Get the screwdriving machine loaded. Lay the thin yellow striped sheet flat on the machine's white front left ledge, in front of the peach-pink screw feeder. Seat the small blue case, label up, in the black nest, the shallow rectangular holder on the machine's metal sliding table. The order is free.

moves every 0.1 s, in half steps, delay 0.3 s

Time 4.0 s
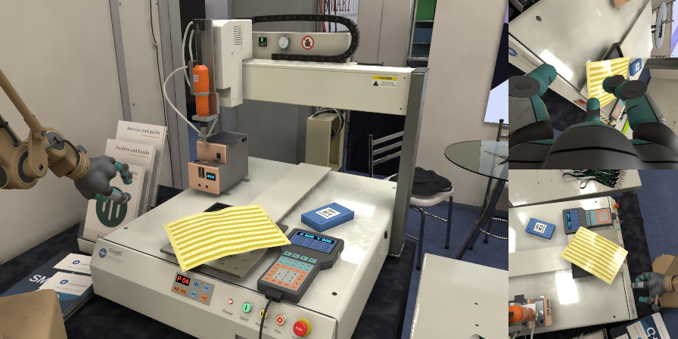C520 R417597483548567557587457477057t500437620i523513620m477513620e382490384

hold
R517498492498498497500
R535498486495496494500
R557498479490494490500
R572498475486492485500
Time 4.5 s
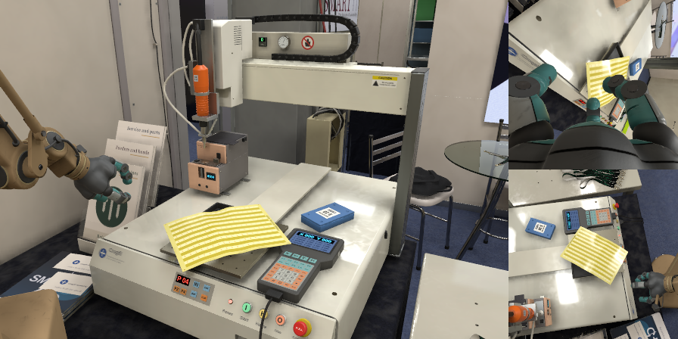C520 R417597483548567557587457477057t500437620i523513620m477513620e382490383

R582500475484490482500
R585502480481488479500
R584508488480488477500
R582514498479486476500
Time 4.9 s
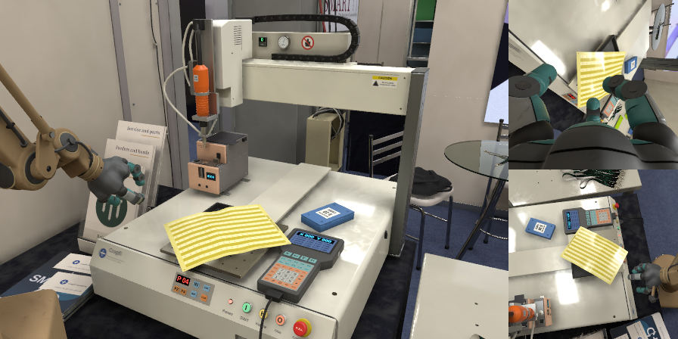C520 R428597479550567554585450484057t500437620i523513620m477513620e383489382

R570518509478486474500
R553522520477486473500
R527524532477486473500
R503526543478486474500
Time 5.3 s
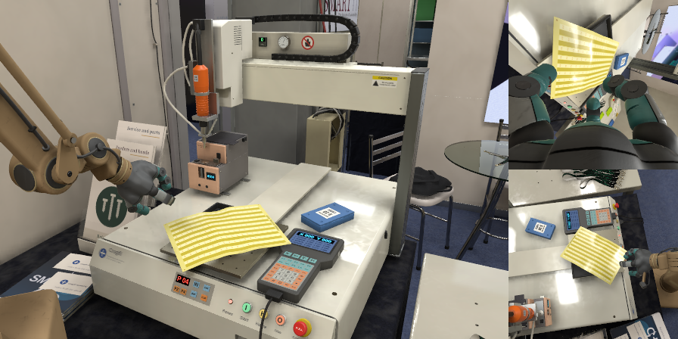C520 R446599476555566550576436500057t500437620i523513620m477513620e388490388

R471526545484490482500
R450524540489494488500
R452516529
R465508520499498498500
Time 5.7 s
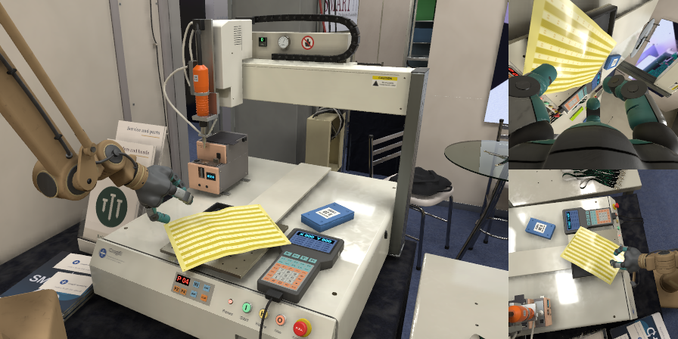C520 R453604483563563546561424520057t500437620i523513620m477513620e394495401

R482504509
R494502502
hold
hold
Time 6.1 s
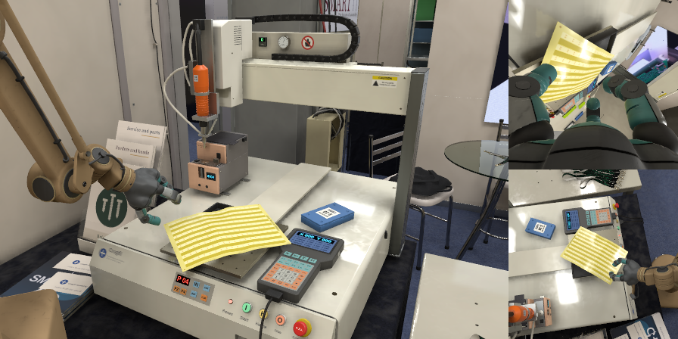C520 R444608490565561545556421526057t500437620i523513620m477513620e392498409

hold
R500510500e499510498
R500526500e500526500
R500536500e499538498
R499536498e498540494
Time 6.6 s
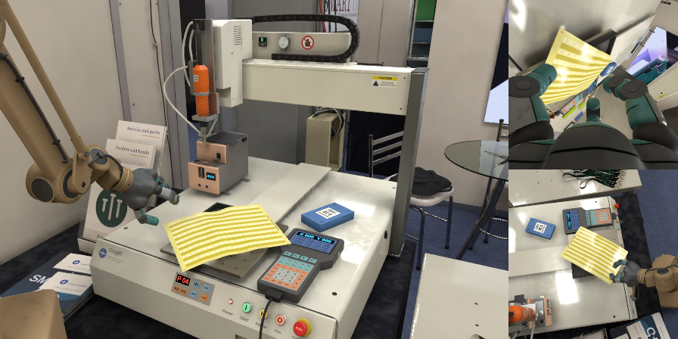C520 R443608490565561545556422526057t500437620i523513620m477513620e392498409

R499528498e499530496
Re500514500
hold
hold
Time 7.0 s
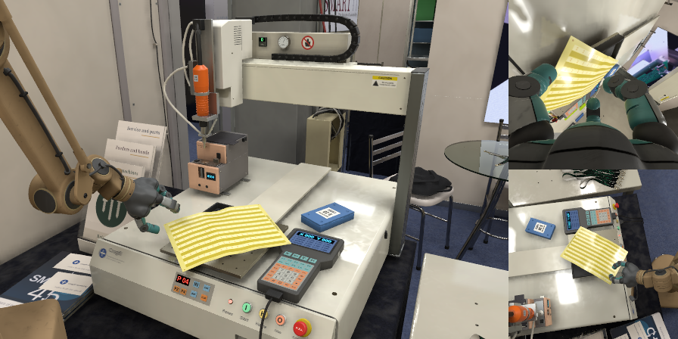C520 R443616490565562545556422526057t500437620i523513620m477513620e391506409

hold
hold
R500516500
R503534500
R510544507
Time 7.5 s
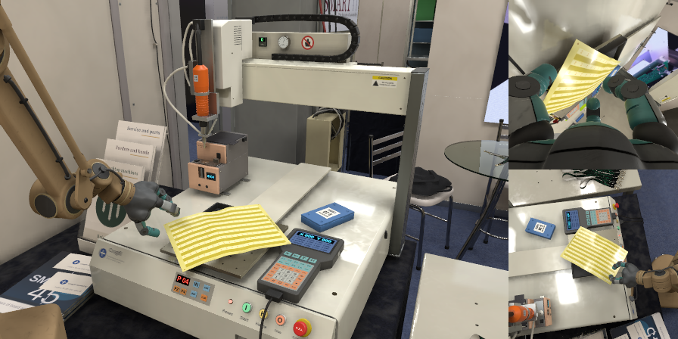C520 R443617490565561545556422526057t500437620i523513620m477513620e391507409

R518542514
R526528518
R530512520
R530504520
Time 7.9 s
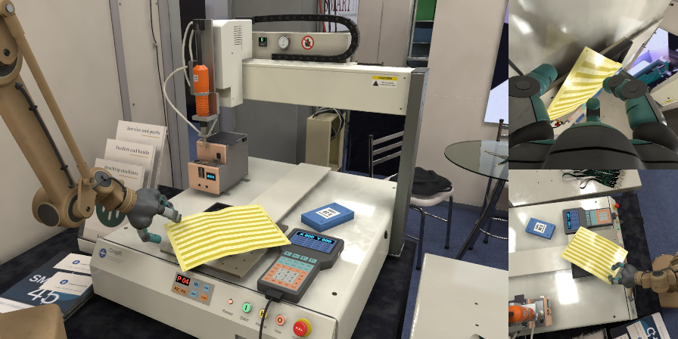C520 R444623491565561545556421526057t500437620i523513620m477513620e394510416

R527498519
R520486513
R509474506
R500466500
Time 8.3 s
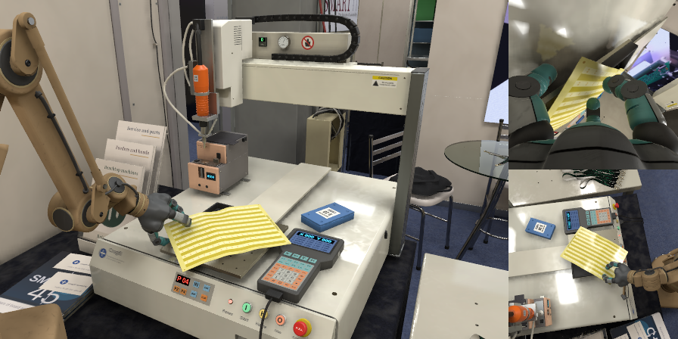C520 R450627495565561545556422526057t500437620i523513620m477513620e398514421

R499464498
R500474490
R502484483
R502492486
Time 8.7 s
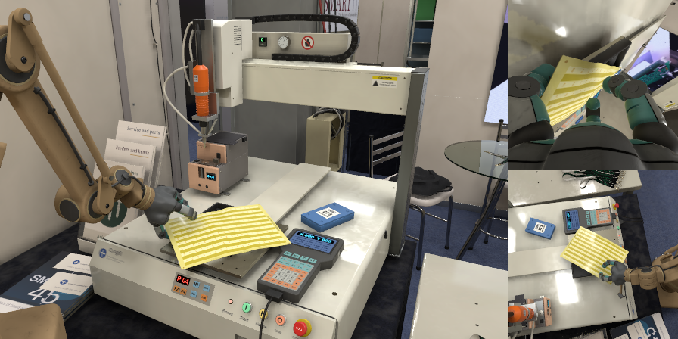C520 R453622497565562545557422526057t500437620i523513620m477513620e397512417

hold
R500500500
hold
Rt500509499i494496499m506496499
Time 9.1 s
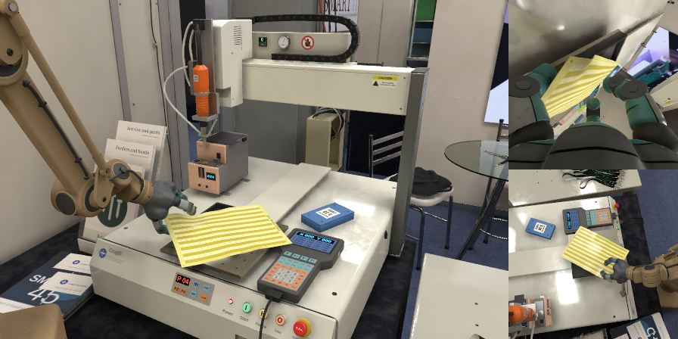C520 R453618494565562545557422526057t500437620i523513620m477513620e396509413

Rt500526500i493496499m507496499
Rt500512505i493496499m507496499
Rt500511506i493496499m507496499
Rt500511504i493496498m507496498
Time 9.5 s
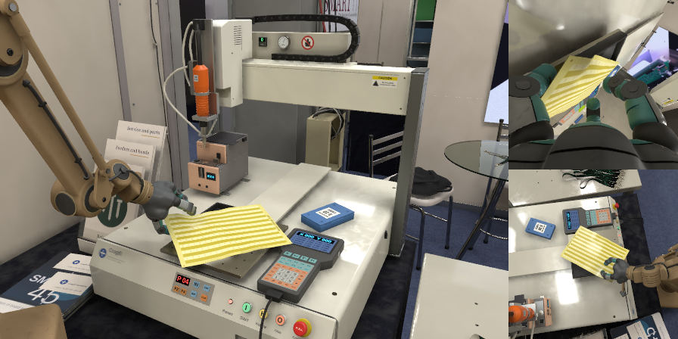C520 R453618494565561545556422526055t500438620i522513620m478513620e396509413

Rt500512503i493496498m507496498
Rt500512502i493496498m507496498
Rt500512500i493496497m507496497
Rt500515498i493496497m507496497
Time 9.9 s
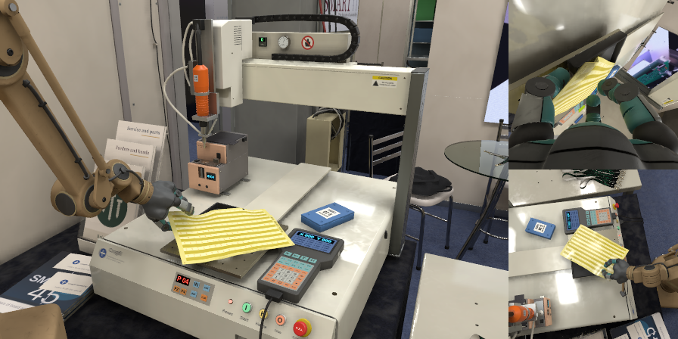C520 R453618494565561545556422526032t500454625i515508619m485508619e396509413

Rt500520495i493496497m507496497
Rt500520493i493496496m507496496
Rt500521490i495497497m505497497
Rt500520489i497498499m503498499
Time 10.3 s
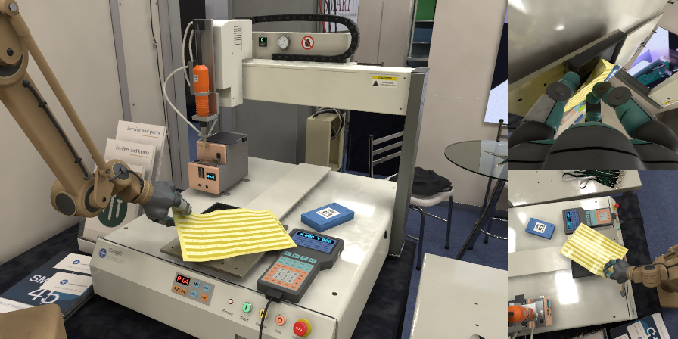C520 R453618494565561545556422526013t500469626i509505618m491505618e396509413

Rt500520487i498499499m502499499
Ri497498498m502499499
Ri494496496m505497497
Rm506496496
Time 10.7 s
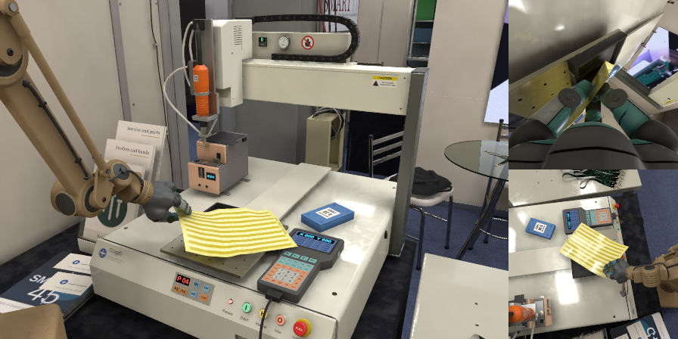C520 R453618494565561545556422526000t500488620i508505619m492505619e396509413

hold
Ri492495494m508495494
R497498500i491495493m509495493
R486496505501496502500
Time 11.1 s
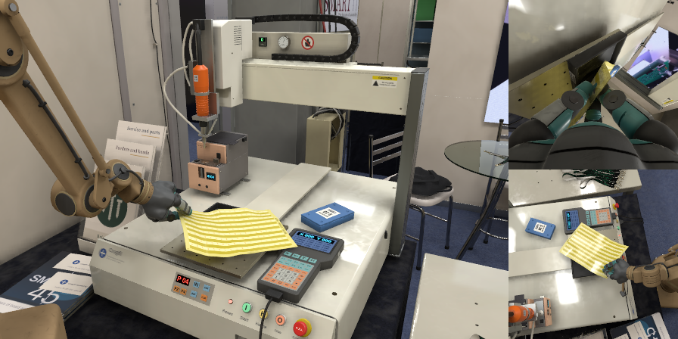C520 R453618494565561545556422526000t500489620i509505619m491505619e396509413

R471494512500488503500
R455494520498480504500
R439494526498474504500
R430500531498470504500
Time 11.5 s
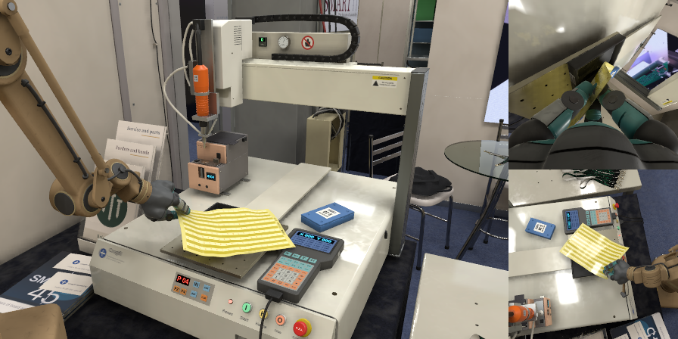C520 R451618495563562546556422527000t500489620i508505619m492505619e396509412

R426508531498468504500
R429518532496466505500
R431528532496466505500
R437536533496468505500
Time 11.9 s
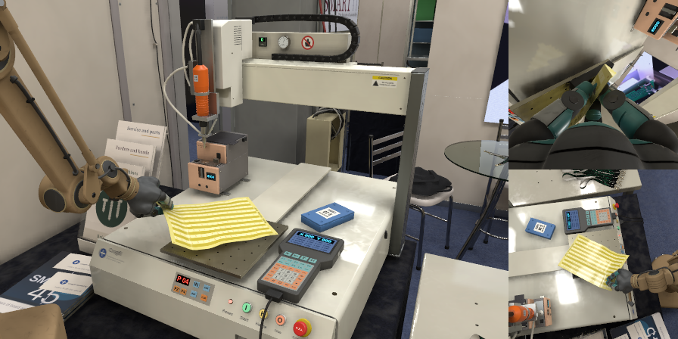C520 R436618502550565558551424541000t500489620i508505619m492505619e392508411

R439544532495468504500
R446550528495470504500
R454550525496474505500
R466540521498480504500
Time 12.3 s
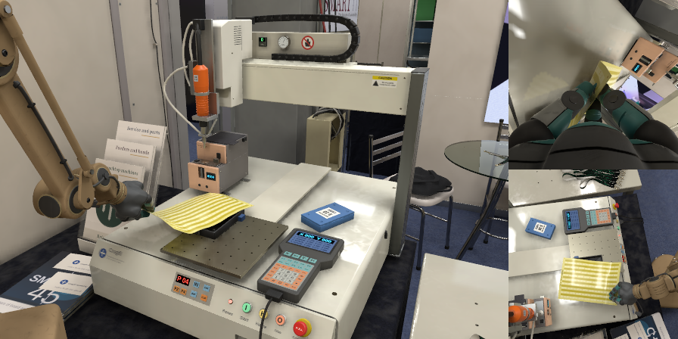C520 R423624508535567565543427552000t500489620i508505619m492505619e391510415

R478528514497486502500
R488514507498492501500
hold
hold
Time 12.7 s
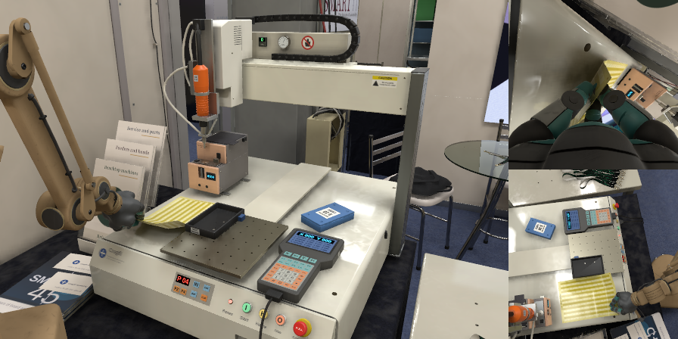C520 R414634514523569569535428560000t500489620i508505619m492505619e392516425

hold
R492500503498502501500
R484500509500506500500
R480498513500508500500
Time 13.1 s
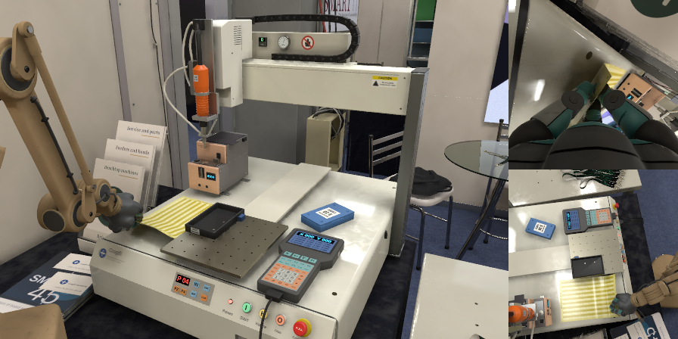C520 R413635514521570569534429562000t500489620i508505619m492505619e392517427

R477498513500508500500
R478500511500506500500
R484500509500504500500
R492500506
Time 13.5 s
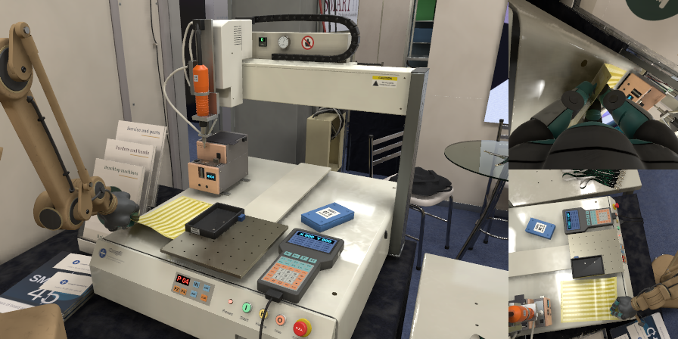C520 R410635516524570568537429560000t500489620i508505619m492505619e390517427

hold
R499498498
hold
hold
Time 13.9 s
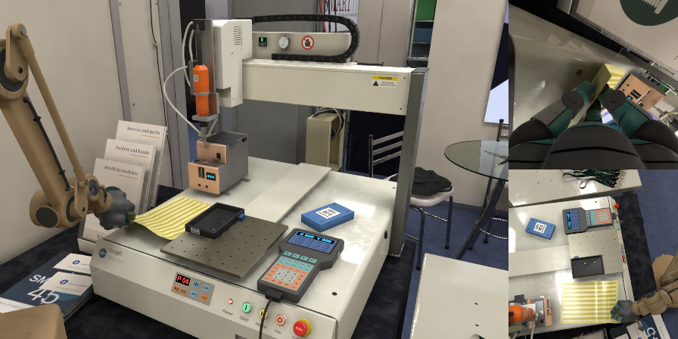C520 R407635518526570567538429559000t500489620i508505619m492505619e387518428

R505500494500496500500
R509500488500492500500
R513500485500488500500
R515498483500486500500
R513498485500488500500
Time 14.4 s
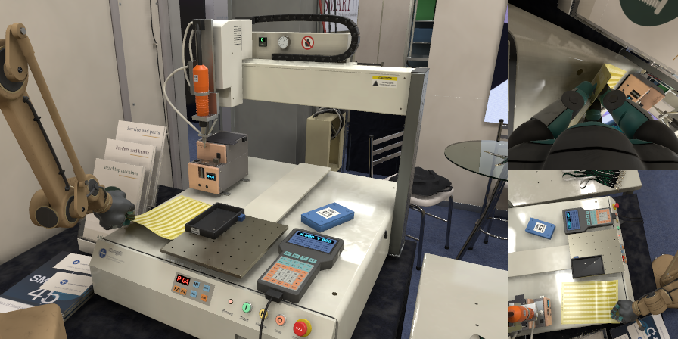C520 R408635517525570567537429560000t500489620i508505619m492505619e388518428

R509498488500490500500
hold
R500500497
hold
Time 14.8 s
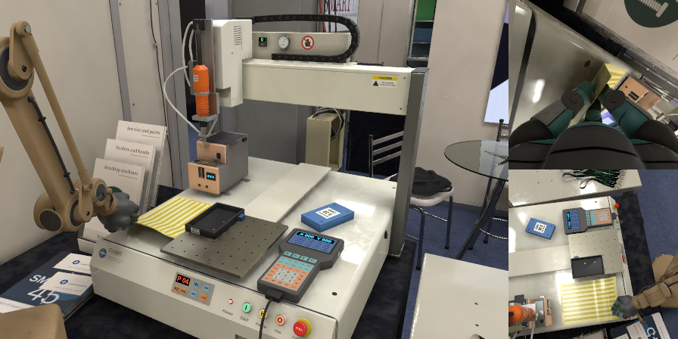C520 R410635514519570569532429563000t500489620i508505619m492505619e391517427

hold
R500498507500506500500
R498498514500510500500
R498500517500510500500
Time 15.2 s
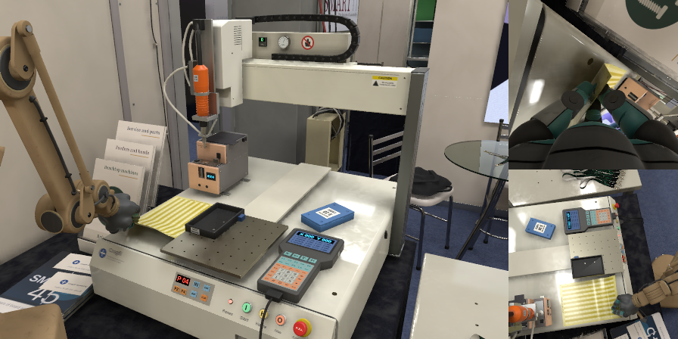C520 R411635513517570570530429564000t500489620i508505619m492505619e391517426

R498500514500508500500
R500500507500506500500
hold
hold
